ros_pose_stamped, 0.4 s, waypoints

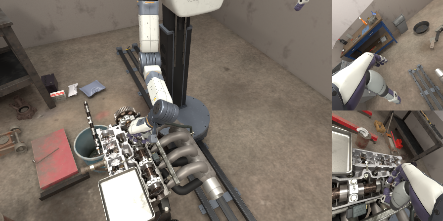R 435 -450 755, 0 0 -100, -62 -79 0, 7, tips 18 31 107, 18 63 108, 7 44 72, -10 41 62, -22 40 56. L 625 -13 1258, 0 0 -100, -100 0 0, 96, tips 15 12 123, 21 -106 124, 4 -106 125, -13 -107 122, -28 -104 102. Base. Camera 920 -562 1474, -61 29 -74, 44 90 -1
right_pose: {position: {x: 0.4351, y: -0.4497, z: 0.7550}, orientation: {x: -0.945, y: 0.328, z: 0.001, w: 0.001}}
right_gripper: {position: 0.0069}
right_thumb: {thumb_x: 0.0175, thumb_y: 0.0314, thumb_z: 0.1065}
right_index: {index_x: 0.0180, index_y: 0.0627, index_z: 0.1078}
right_middle: {middle_x: 0.0066, middle_y: 0.0439, middle_z: 0.0723}
right_ring: {ring_x: -0.0098, ring_y: 0.0406, ring_z: 0.0624}
right_little: {little_x: -0.0222, little_y: 0.0399, little_z: 0.0562}
left_pose: {position: {x: 0.6249, y: -0.0130, z: 1.2583}, orientation: {x: 0.707, y: -0.707, z: 0.000, w: 0.000}}
left_gripper: {position: 0.0960}
left_thumb: {thumb_x: 0.0150, thumb_y: 0.0120, thumb_z: 0.1231}
left_index: {index_x: 0.0211, index_y: -0.1056, index_z: 0.1242}
left_middle: {middle_x: 0.0040, middle_y: -0.1062, middle_z: 0.1253}
left_ring: {ring_x: -0.0126, ring_y: -0.1069, ring_z: 0.1215}
left_little: {little_x: -0.0282, little_y: -0.1044, little_z: 0.1022}
base: {forward: 0.0000, left: 0.0000, turn_left: 0.000}

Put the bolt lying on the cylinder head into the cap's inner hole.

right_pose: {position: {x: 0.4424, y: -0.4679, z: 0.7558}, orientation: {x: -0.994, y: 0.114, z: -0.001, w: -0.001}}
right_gripper: {position: 0.0074}
right_thumb: {thumb_x: 0.0176, thumb_y: 0.0314, thumb_z: 0.1066}
right_index: {index_x: 0.0185, index_y: 0.0627, index_z: 0.1078}
right_middle: {middle_x: 0.0066, middle_y: 0.0436, middle_z: 0.0737}
right_ring: {ring_x: -0.0098, ring_y: 0.0406, ring_z: 0.0658}
right_little: {little_x: -0.0211, little_y: 0.0392, little_z: 0.0590}
left_pose: {position: {x: 0.6249, y: -0.0129, z: 1.2583}, orientation: {x: 0.707, y: -0.707, z: 0.000, w: 0.000}}
base: {forward: 0.0000, left: 0.0001, turn_left: 0.000}
